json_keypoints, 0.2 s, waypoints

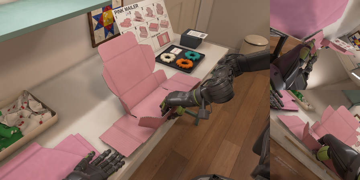R 367 59 41, 18 5 -98, 95 24 18, 0, tips 17 45 121, 20 59 125, 4 57 123, -12 55 122, -28 57 110. L 422 338 140, 25 -85 46, 2 48 88, 28, tips 55 -104 75, 27 -141 100, 5 -153 102, -18 -145 97, -40 -123 85. Base. Camera 135 528 596, 50 -58 -64, -76 -65 0
{"right": {"points": [345.2, 53.0, 159.4, 357.1, 56.4, 39.6, 376.2, 61.1, 43.3], "thumb": [16.8, 45.1, 121.2], "index": [20.2, 59.2, 125.5], "middle": [4.1, 57.3, 123.4], "ring": [-12.4, 54.9, 121.8], "little": [-27.5, 57.5, 109.5]}, "left": {"points": [392.5, 440.7, 84.1, 422.9, 350.1, 160.7, 421.7, 326.8, 118.3], "thumb": [55.5, -103.8, 74.7], "index": [26.8, -141.3, 99.9], "middle": [4.6, -153.3, 102.1], "ring": [-17.5, -144.8, 97.5], "little": [-40.2, -123.1, 85.2]}, "base": [0.0, 0.0, 0.000]}

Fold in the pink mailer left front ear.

{"right": {"points": [369.9, 57.0, 185.7, 366.2, 55.9, 65.4, 385.6, 60.7, 66.4], "thumb": [17.9, 58.2, 115.1], "index": [19.9, 46.7, 121.1], "middle": [4.1, 56.2, 122.9], "ring": [-12.4, 54.5, 121.8], "little": [-27.5, 56.5, 109.5]}, "left": {"points": [392.7, 440.7, 84.0, 423.1, 350.3, 160.8, 421.9, 326.7, 118.0], "thumb": [55.3, -103.8, 74.0], "index": [26.6, -144.1, 95.7], "middle": [3.9, -153.2, 102.2], "ring": [-17.5, -144.7, 97.6], "little": [-40.1, -122.8, 85.6]}, "base": [0.1, 0.0, 0.000]}
